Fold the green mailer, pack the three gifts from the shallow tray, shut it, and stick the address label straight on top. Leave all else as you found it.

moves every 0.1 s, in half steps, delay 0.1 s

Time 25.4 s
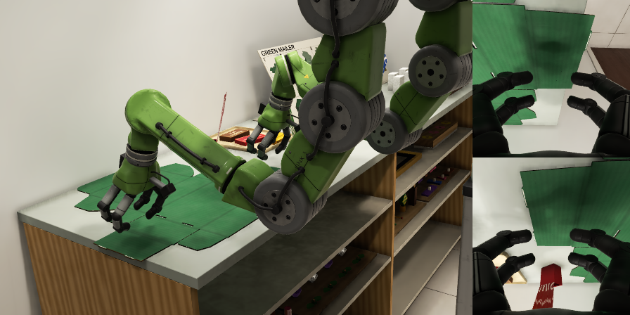C517 R509609596471593523439501420046t518469631i518531631m482531631r482469631e578578531 L434609499470593521440499420046t518531630i518470630m482470630r482531630e513580449

R422490551505500507500 L425494554505500507500
R424492547505500505500 L428492550505500505500
R453494531 L454494533
L483496511
R502496498
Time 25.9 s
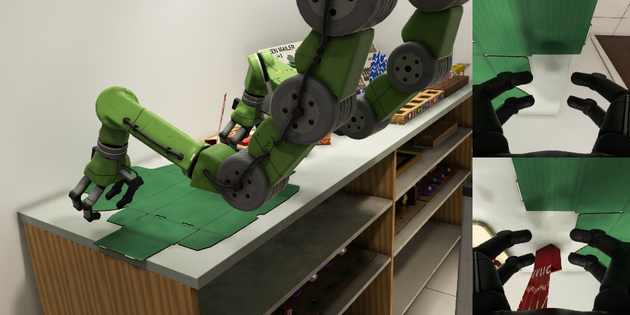C517 R494608606469592525439501420046t518469631i518531631m482531631r482469631e568573539 L420608510468592523440499420046t518531630i518470630m482470630r482531630e502574456

hold
L502496498502500502500
hold
R498502500
hold
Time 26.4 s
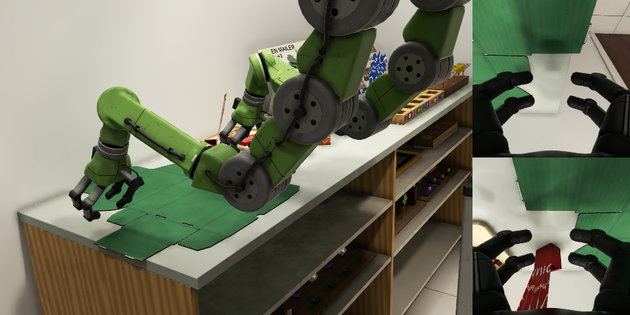C517 R495607605468591525439501420046t518469631i518531631m482531631r482469631e568573539 L420608509467591524440499420046t518531630i518470630m482470630r482531630e503575455

hold
R502498498
hold
hold
R483536513 L478536508
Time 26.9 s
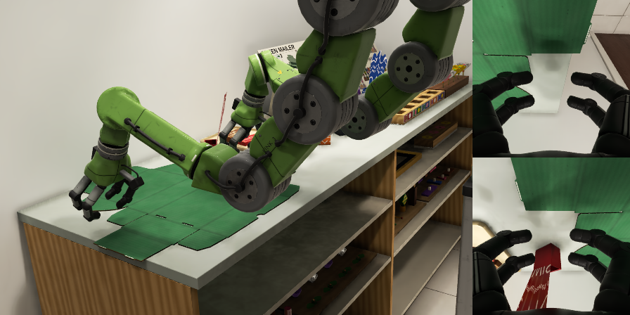C517 R494607605468591525439501420046t518469631i518531631m482531631r482469631e568573539 L420608509467591524440499420046t518531630i518470630m482470630r482531630e503575455

R467570522500500502500 L460568514
R473574513 L471570512
R493552496 L497548505
R512526480 L521522496
R524508466 L535504487
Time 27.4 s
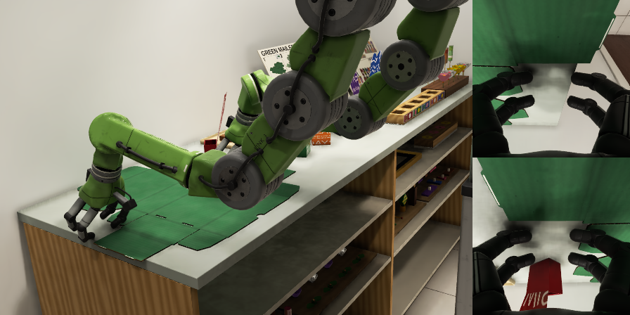C517 R490620607467591525439500420045t518469630i518530630m482531631r482469631e567574540 L416621512467591524440499420046t518531630i518470630m482470630r482531630e502575456

R535508462 L546500477i500499501
R542508466 L549500472
R546508467t500499501i500503502 L549502470i500498501
R548508465 L550502468
R551508464i500504503 L550504466i500497501
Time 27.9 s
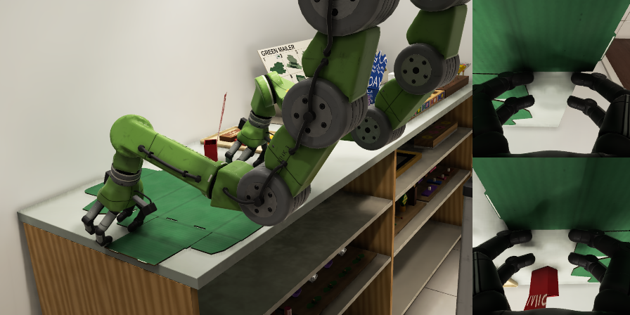C517 R500620599467591526439500420044t518469630i518529629m482531631r482469631e576579532 L428621505466591524440499420045t518531630i518471630m482470630r482531630e512580449

R555508463 L550504466
R555510463i500505503 L552504468i500496502
R553510462 L551504470i500495502
R553512464 L549504470
R551510464i500505502 L549502470
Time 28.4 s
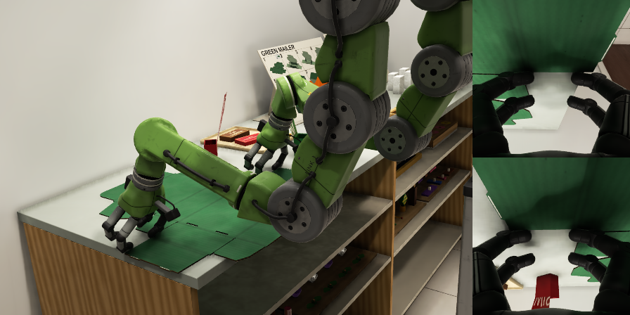C517 R513620590467591526440501420044t518469630i518530630m482531631r482469631e587582523 L440621496466591525440499420045t518531630i518471630m482470630r482531630e524584442

R551512464i500506502 L550504468i500494502
R553514464 L550506466
R553514464i500507503 L552506466i500494502
R546510469 L548504467
R526496485 L524488483i500494503
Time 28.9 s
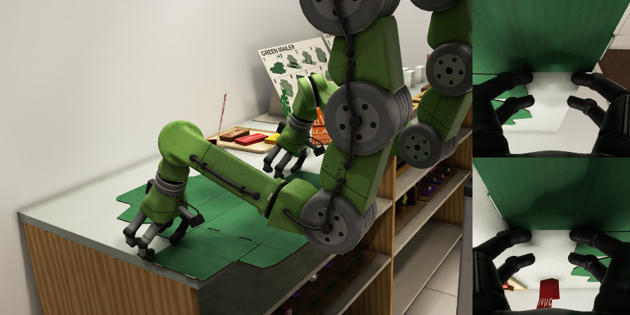C517 R525620582467591525440500420045t518469630i518530629m482531631r482469631e597583513 L452621488466591525440499420046t518531630i518470630m482470630r482531630e536585435

R503472505i500507504 L498468500i500494503
R499444506 L493446503
R507430497i500500499 L501438494i500500499
R510450492i500496498 L506456491i500504498
hold
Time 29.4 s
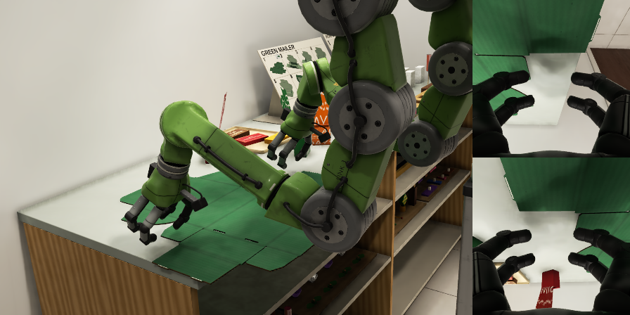C517 R526609582467591525439500420050t518468631i518534632m482531631r482469631e595582515 L453610487466591524440499420049t518531630i518466631m482470630r482531630e534584436

R503496497i500497499 L502496498
hold
hold
hold
R483486503498482491500 L541496511490528498500t500504505i500494507m500493507r500507507
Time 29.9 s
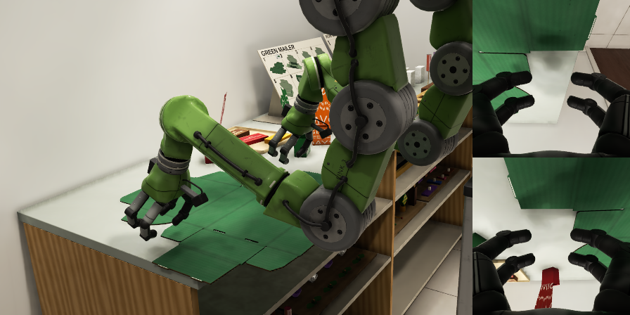C517 R526609582468591525439500420047t518468631i518532631m482531631r482469631e595582515 L453609487467591524440499420047t518531630i518468631m482470630r482531630e533584436

R462472506496462481500 L583494522482554498500t500508512i500489515m500488515r500512515
R451462510495452476500t500501499 L602494528478566497500t500516515i500486514m500485514r500515514
R449464510492452478500 L603498526478568495500t500519511i500484509m500483509r500517509
R447464507492452478500 L603498524478570495500t500519505i500483503m500483503r500517503
R446464505494452478500 L605498526477570495500t500518501i500482501m500482501r500518501
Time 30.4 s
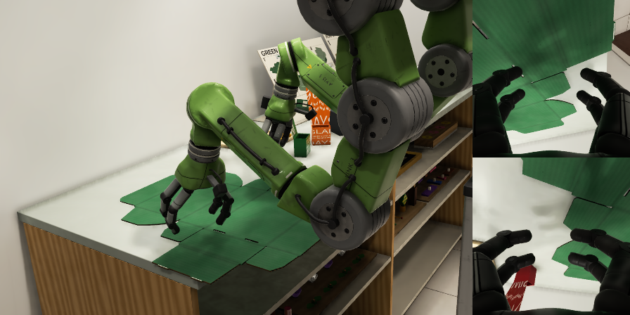C517 R514601584479597510474504403046t518469630i518532631m482531631r482469631e578574530 L476608493481596521407490464091t518554648i518447647m482447647r482553647e539583433

R446464505494452478500 L602496530477568495500t500517499i500482500m500482500r500518500
R448466505494452478500 L599494533478568495500t500512500i500485500m500485500r500515500
R450464506494452478500 L601494534479570493500t500508500
R450466506494452478500 L604496532479568493500t500505500i500497500
R441470508492454480500 L596504531482562496500t500502499
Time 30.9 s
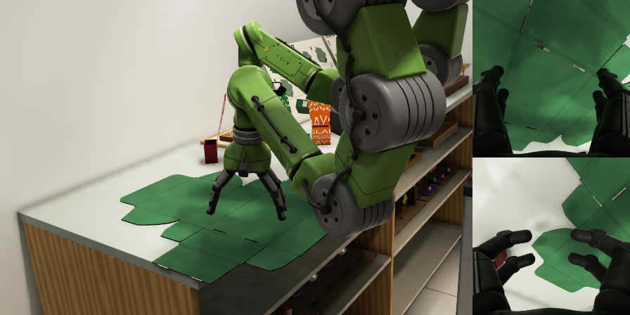C517 R500592586497600498518499402046t518469630i518531631m482531631r482469631e560555542 L502607501493599509404491526126t518573647i518426647m482426647r482574647e538577434

R431478508492456482500 L584516530486554497500
R420488510491460486500e414410537 L566530528492540498500
R414498510490464490500e451446520 L551540527498528502500e503486497
R424502510491472494500e419422534 L539538521505520507500
R441500508493478494500e435418529 L532530511514516513500e503498486
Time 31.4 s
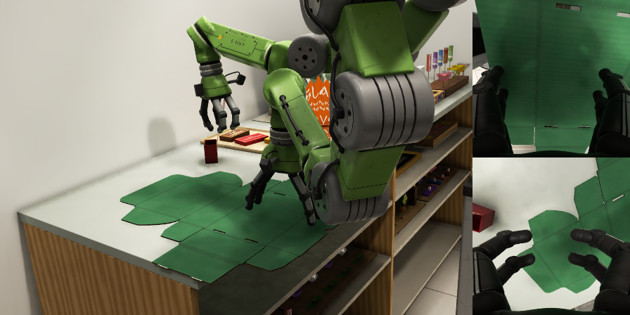C517 R480590589512599490549485414046t518469630i518531631m482531631r482469631e537534551 L518615509493600504418492557126t518574646i518426647m482426647r482574647e538574434

R469498504496488499500 L524522501520510523500
R490498498 L518516494525504528500
L512512492526500530500
L509510494524500530500i500499499
L505508497516500520500m500500499
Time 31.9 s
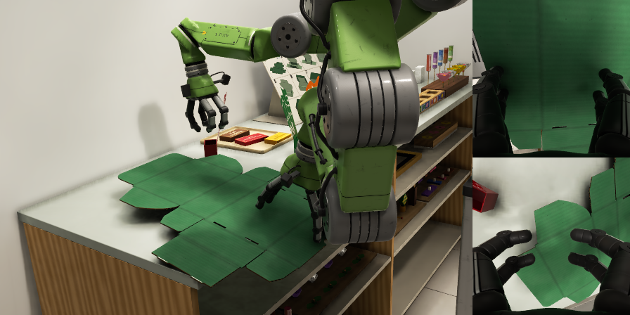C517 R476589589514598489554484417046t518469630i518531631m482531631r482469631e533527553 L522619509470593523426462556126t518574646i518426647m482426647r482574647e537578420

hold
L500500500502500502500
hold
hold
R502498498 Li500501501m500501501
hold
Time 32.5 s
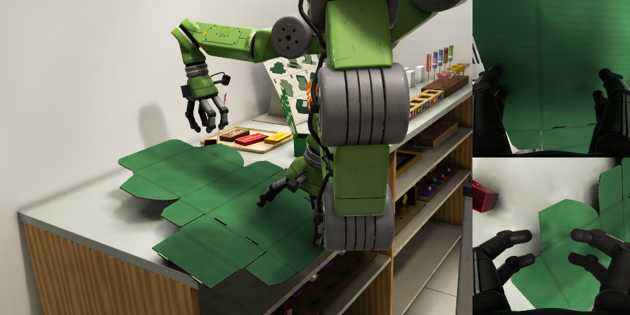C517 R476590589513599489554484417046t518469630i518531631m482531631r482469631e533528553 L522619509467591525428458555126t518574646i518425646m482425646r482574647e537578418

R502512498
R506540499
R509562498 Li500501500
R511570496
R515556487 Li500501500m500501501
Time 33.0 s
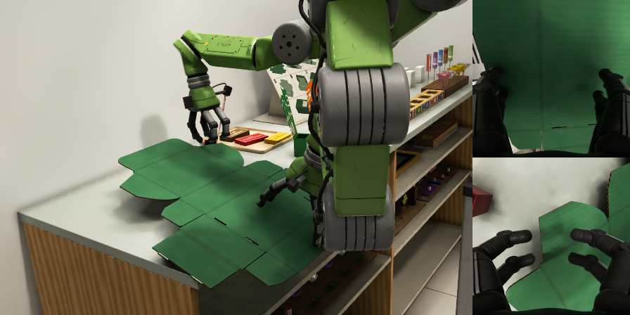C517 R477600589514598489554483417046t518469630i518531631m482531631r482469631e534533553 L522619509467591525427458555126t518574646i518426647m482426646r482574647e537578418

R524536472
R526512467 L500500500497500495500
R521496476502500502500 L498502502487500483500
R513488488503498503500 L497502505481500475500m500502500
R511486494503498505500 L496500509479500473500m500501500
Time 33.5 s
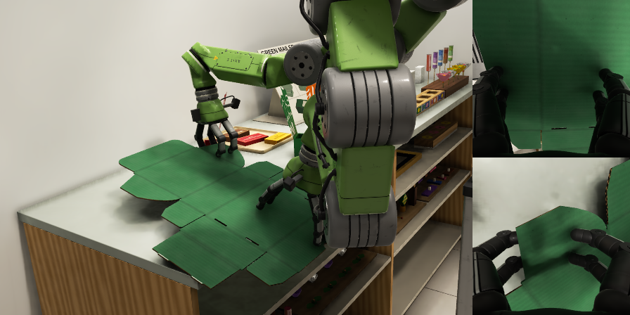C517 R482604584512599491554486417046t518469630i518531631m482531631r482469631e540543548 L521620509477596518424471558126t518574646i518426647m482427647r482574647e538578423

R511488496503498505500 L496500509478500471500m500500499
R511488496 L496500507478500471500m500499499
R514478493503494505500 L497502505479500473500
R525462487508488510500 L497504503484500478500m500499500r500499500
R539444480511484515500 L500506500489502485500t500500501
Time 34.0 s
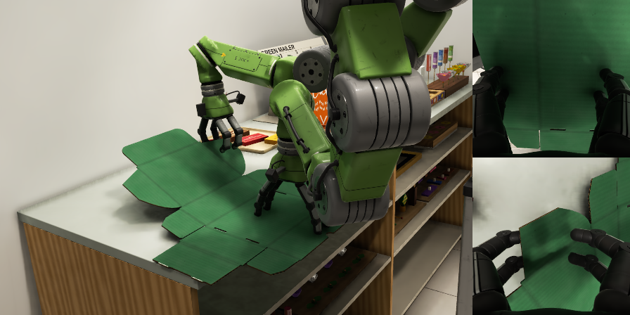C517 R485599582506600495559492419047t518469631i518531631m482531631r482469631e546547544 L521619511499600502420498560126t519574646i518426647m482426646r482575646e537575437

R555430471513480517500 L502508498
R565424465513476517500
R572430460513476515500 Lt499499501
R577442453514480513500e587500445 Lt499498501r500498501e499502504
R584452444512488513500 Lr500497501
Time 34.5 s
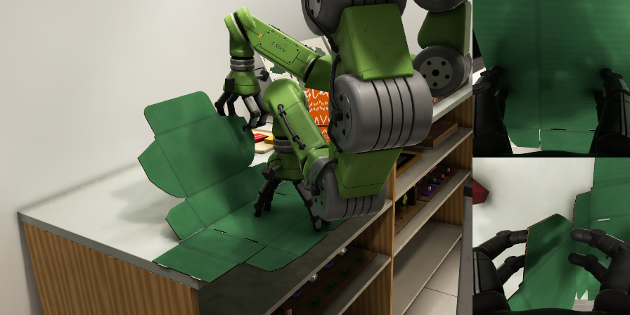C517 R501582573490599508572513432046t518469630i518531631m482531631r482468631e568551531 L521619511500600501420500560126t519575647i518426647m482426647r482575646e537575438

R585464436510496512500r500502499
R585478436510500512500 Lt499497500r500497501
R583492436508500510500 Lr500497501
R586506434507500508500
R556510457
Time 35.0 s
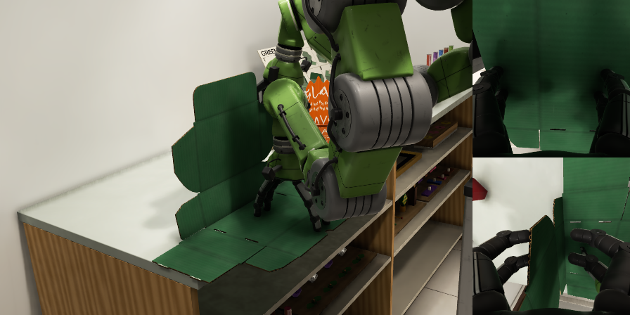C517 R523576557477596517571528436046t518469630i518531631m482531631r482468630e594558514 L521619511500600501420500560126t518575646i518426647m482426647r482575646e537575438

R493504503497500497500r500502500 Lt499496502r500496502
R438500542494500491500t500500501 Lt500496502
R418502560490500488500
R419510564489500485500 Lt500495502r500495502
R423520565488500487500
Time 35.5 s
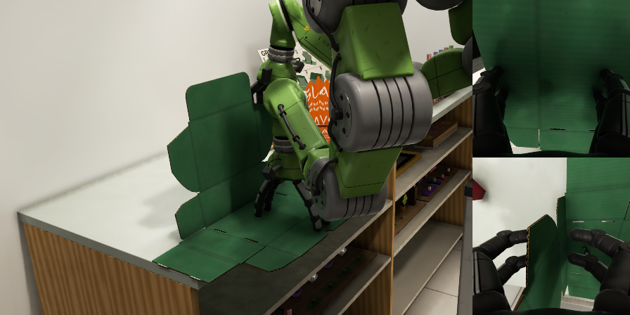C517 R511578565485598511573519434046t518469631i518531631m482531631r482469630e579553523 L521619511500600501420500560126t518574646i518426647m482426647r482574647e537575438

R424532557490504488500t500500499
R426542550490510488500
R426552541490516488500
R429560538490522488500r500499500
R442556531490520490500 L496500491497500497500
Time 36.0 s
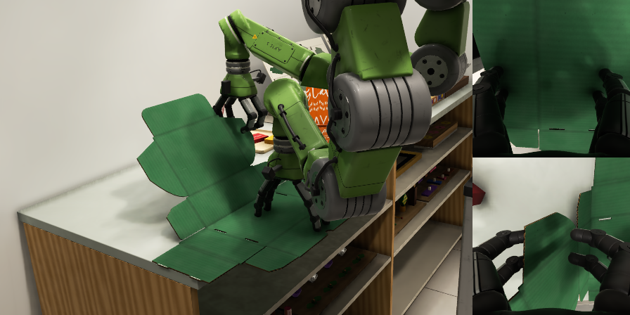C517 R492590578499600501567501426047t518469630i518531631m482531631r482470630e556548538 L521619511500600501420499560126t518574647i518426647m482426647r482574647e537575438

R466536517493514494500 L483476486498500500500
R487516505498506498500 L479464483500500502500t500498501
R498502498 L488472489t500502500r500501500
L499490494500500500500t500503499r500503499
hold
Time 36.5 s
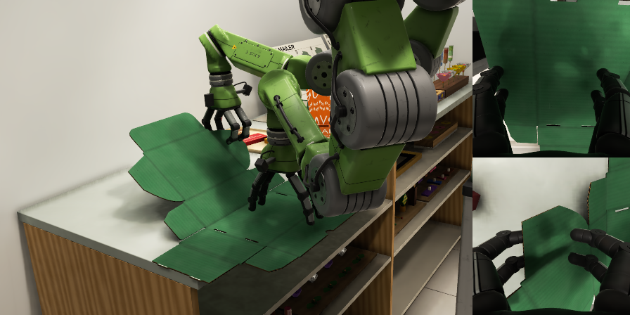C517 R488595580503600498562496422047t518469630i518531631m482531631r482469630e551547541 L517613509499600501420499561126t518573647i518426647m482426647r482572647e537572437

R500500500
L486490489t500496500i500505500m500505500r500496500
L457470464500502500500t500490500i500511500m500511500r500490500
L432458445500504500500t500489500i500511500m500512500r500489500
L421464438t500491499i500511499m500511499r500490499
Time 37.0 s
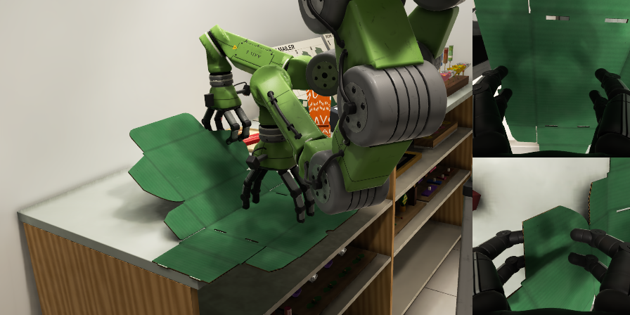C517 R488595581503600498562497422047t518469630i518531631m482531631r482469630e550548541 L509608503500600501421499562112t518564647i518436647m482436647r482564647e538569434

L415474439t500493500i500511500m500511500r500490500
L411484440t500494500i500511500m500512500r500489500
L408492442t500494500i500512500m500512500r500489500
L406496443t500494500i500505500m500505500r500489500
Re498502500 L405504445t500493500i500505500m500505500r500496500e483486515
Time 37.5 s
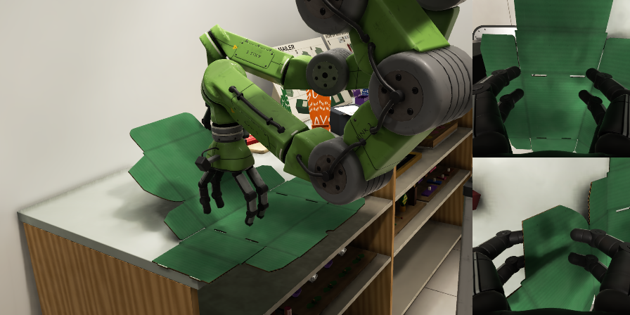C517 R488595581503600498562497422047t518469630i518531631m482531631r482469630e551548541 L486605488500600501421499562086t518554647i518452647m482452647r482548647e537564434

L407518445t500492500i500504500r500496500
L421534448t501500500i500506500m500506500r500495500
Re500494500 L442548457t500489499i500523497m500523497r500476496
L464556470t500499500i500501500m500501500r500499500
L485558485t500496500i500503500m500503500r500497500
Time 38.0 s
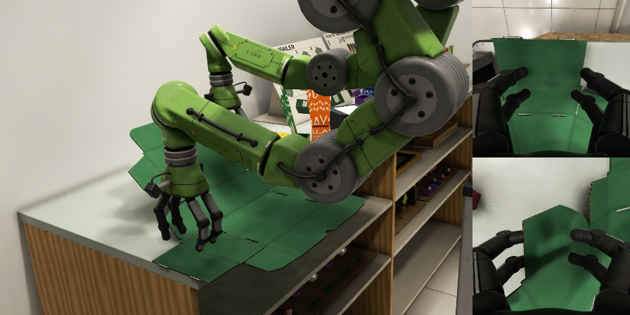C517 R487595580503600498562497422047t518469630i518531631m482531631r482469630e551547541 L468614477500600501422500562060t518543647i518467646m482467646r482533645e532567437

R518486492503498505500 L499546496t500501500i500489501m500489501r500512501
R551462480508490512500 L502524500
R579440466513484515500 Li500494501m500494501r500509501
R585432455513482515500 Li500494501m500494501r500510501
R583440446514484513500 Li500493501m500493501r500510501
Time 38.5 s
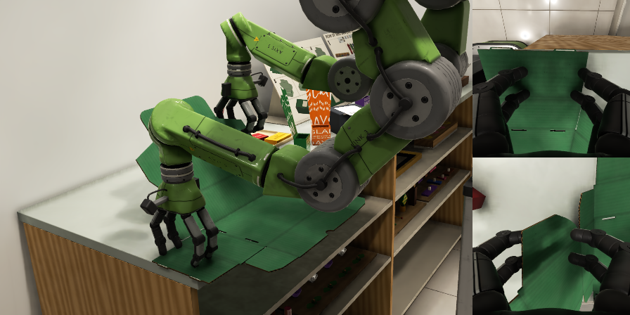C517 R500584574492599506569510428047t518469630i518531631m482531631r482469630e566551532 L467618477499600501422499562068t518544647i518460646m482460646r482539646e532569437

R582454442512490511500t500501500 Li500492501m500492501r500511501
R585470436512496511500 Li500491501m500491501r500511501
R588484431512498513500 Li500491501m500491501
R591494427508498510500 Li500490500m500490500r500510500
R589502427505500507500
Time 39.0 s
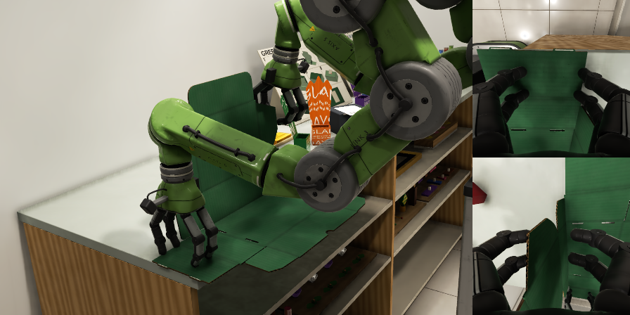C517 R522577558479596517570527434046t518469631i518531631m482531631r482469631e593557515 L467618477499600501422499562070t518544647i518458646m482458646r482544647e532569437

R584512430 L507516495i500491500m500491500
R583526430499500496500 Li500492501m500493501
R582538432494500491500r500501500
R577550437490500488500e578518470 Lr500504501e507504497
R572562442488500487500 Li500495501r500496500
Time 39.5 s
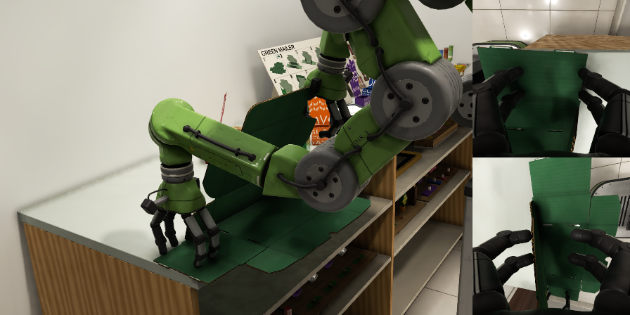C517 R543584541480597516570525433046t518469630i518531631m482531631r482468631e617561504 L467618477500600501422499562074t518544647i518454646m482453646r482551647e532568437

R567572445489500485500 Lm500497501r500494500
R560580447487500483500r500501500 Lt500498500i500498501m500499501r500498500
R551588454487500483500 Lt500489499i500515499m500515499r500487500
R543592462489500485500 Lt500481497i500527496m500527496r500476498
R534592473490498488500r500502500 Lt500478496i500530495m500530495r500473497
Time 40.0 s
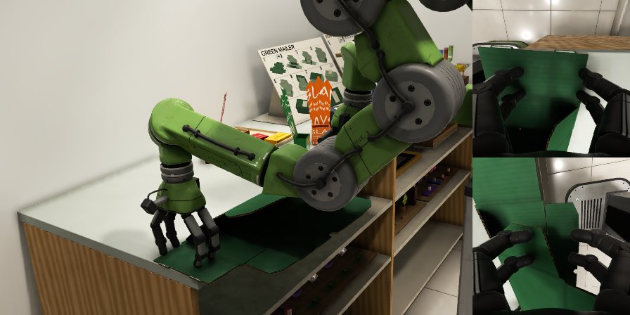C517 R558604529492600506572510432046t518469630i518531631m482531631r482468631e632566500 L467618477500600500422500562064t518541646i518462646m482461646r482544647e532568437

Lt500484496i500517497m500517498r500480498
R494478509502500502500e484512499 Lt500498496i500499499m500499501r500497501
R472420525507500508500 Lt500518503i500476504m500475504r500517502
R458404534508500510500t500499500 Lt500519505i500477504m500470504r500520502
R448408540510500512500 Lt500513504i500479504m500468503r500520501
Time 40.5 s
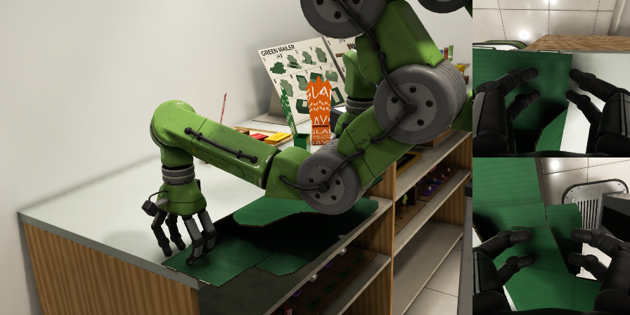C517 R556599531490599507572512432046t518469630i518531631m482531631r482470630e628567500 L467618477499600502422498562056t518540646i518468645m482469645r482540647e532569437

R441418547511500515500 Li500482502m500472501r500506500
R432428549513500515500 Li500484501m500476500r500499500
R425434554512500513500r500499500 Li500484501m500481499r500496500
R422442557510500510500 Li500485501m500488499
R422454561507500508500 Li500484501m500501500
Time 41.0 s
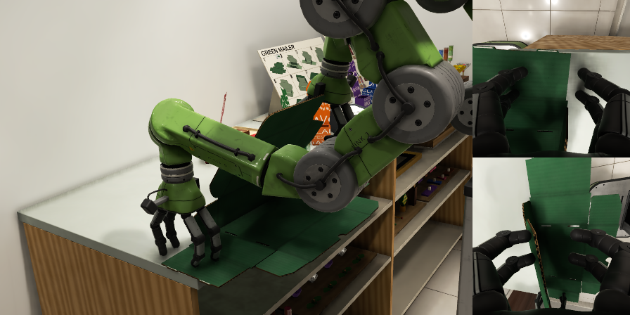C517 R538581545480597516570525434047t518468630i518531631m482531631r482469631e609563507 L467618477499600500422499562068t518544647i518460646m482440646r482545647e532569437

R422466561 Lm500513501
R423476563500500500500 Li500483501m500515501
R445484568497500497500 Li500482501
R484488576497500497500 Li500482500m500510501
R519488576500500498500 L500504500i500482500m500509501
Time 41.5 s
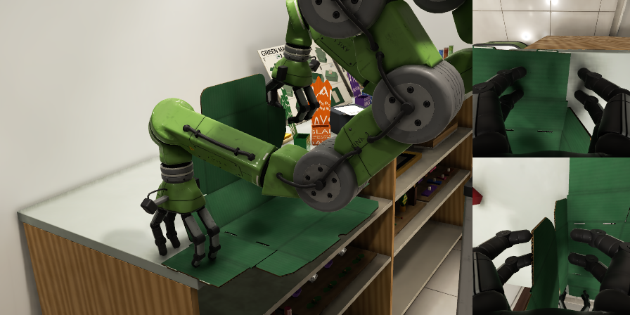C517 R523575563481597514571523433047t518468630i518531631m482531631r482469631e589556518 L467618477500600500422500562071t518544647i518457646m482451646r482544647e532569437

R538484563502496498500 L490482508m500509501
R539480549502492498500 L475452519m500509500
R533478538501488496500 L465422529i500508500m500502500
R523480525501488494500 L469426528i500513500m500498500
R512488511 L484458517i500513500
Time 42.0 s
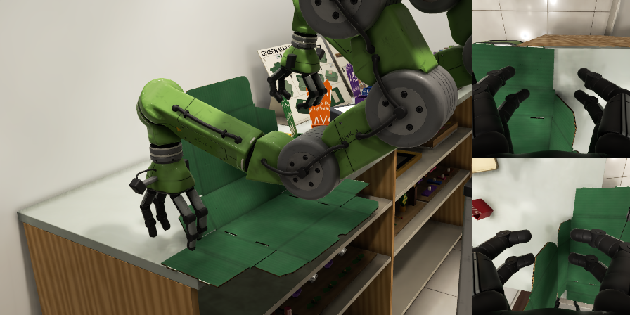C517 R531571575483598513576521439047t518468630i518531631m482531631r482469631e589551521 L461606482499600501422499562080t518544647i518448647m482458647r482544647e524563442

Lm500497500
L502498498
hold
hold
hold
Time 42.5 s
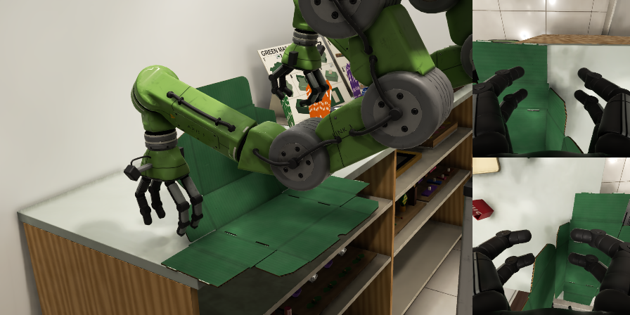C517 R532570575484598513577521440047t518468630i518531631m482531631r482469631e589551521 L460604483499600501422499562073t518544647i518455646m482456647r482544647e523562443

hold
B493501499
B480502497
B464503494
B451505492
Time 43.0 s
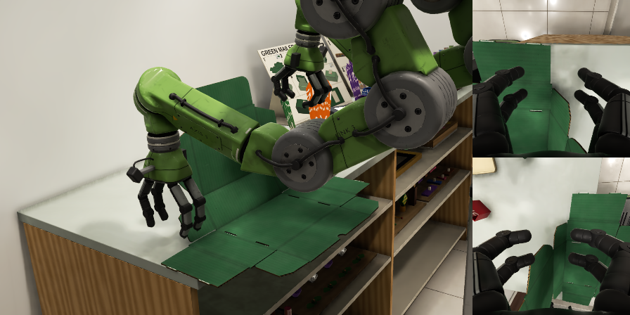C517 R537571572484598513577520439047t518468630i518531631m482531631r482469631e595551516 L465605480500600500422500563073t518544647i518455646m482456647r482544647e529562438

B443506491
B440506491
B443506491
B450505492
B461504493
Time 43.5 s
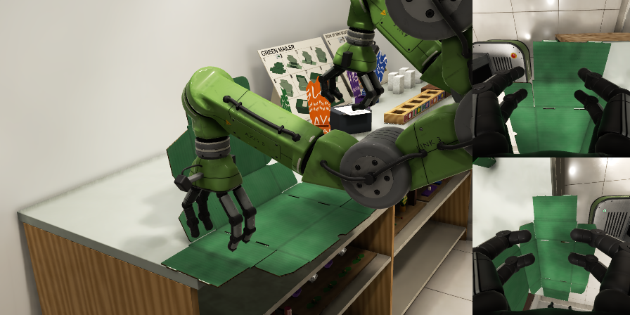C517 R564570551484598514574521437047t518468630i518531631m482531631r482469631e617551496 L488604462499600501424499565073t518544647i518455646m482456647r482544647e549562420

B476502496
hold
hold
hold
hold
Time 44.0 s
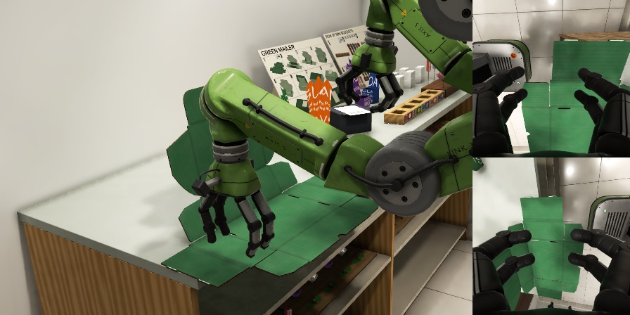C517 R568571548484598514574521436047t518468630i518531631m482531631r482469631e622551491 L492605459500600501425499566073t518544647i518455646m482456647r482544647e553562416

hold
hold
hold
hold
hold
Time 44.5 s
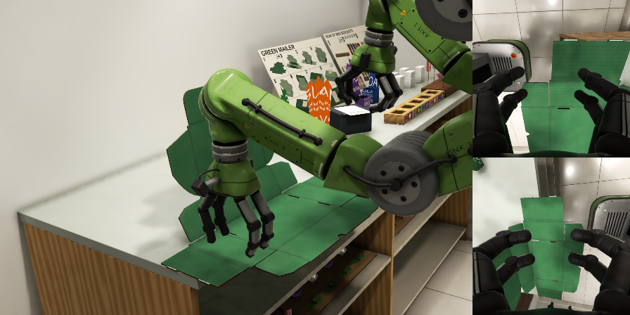C517 R568570548484598514574521436047t518468630i518531631m482531631r482469631e622551491 L492604459499600501425499566073t518544647i518455646m482456647r482544647e553562416

hold
R495518485503500505500 L505490524503474503500t500502500i500499500m500498500r500501500
R491536467506498509500 L512478548507450504500t500507500i500493500m500493500r500507500
R486546460508498510500e522562472 L516474559507438504500t500513500i500488500m500488500r500513500e493504513
R484544460510498510500 L516476559507438504500t500516500i500484500m500484500r500517500
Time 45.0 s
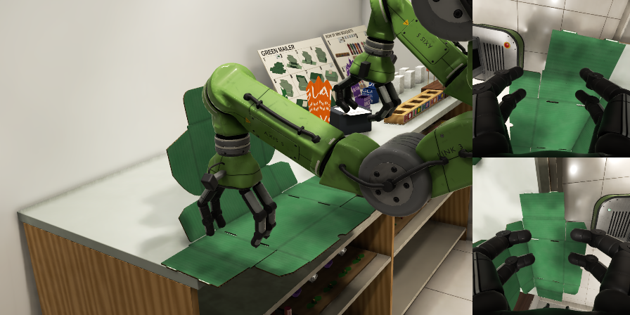C517 R566576543480596518573527438047t518468630i518531631m482531631r482469631e625560488 L493601467497600504409495542086t518551647i518449647m482450647r482550647e552563418

R484546458508498510500 L514480560507438504500t500517500i500482500m500482500r500518500
R487546456508498510500e538536465 L511484562507438504500t500517500i500482500m500482500r500518500e492504517
R488550452507498508500 L511494564506436501500
R489552448505498507500 L514500568504436499500t500506499m500494499
R490554441 L514514579503436497500r500501500
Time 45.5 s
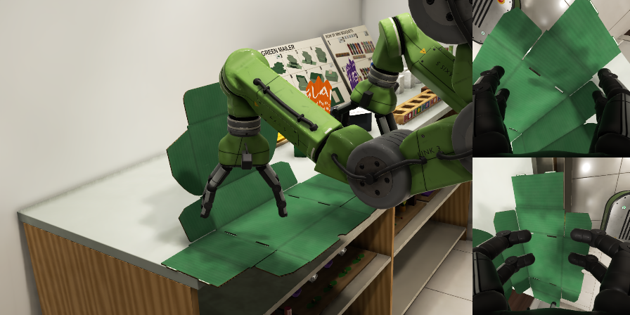C517 R562589532472593524572537441047t518468630i518531631m482531631r482469631e634570479 L497599483492600505401493486126t518574647i518426647m482427647r482574647e549564427

R490556432 L517528585501438494500
R489556428500500502500 L518534586499438494500
R489556426 L521536584499438494500
R492558425 L523536585500438492500
R492556431 L522532578500442492500
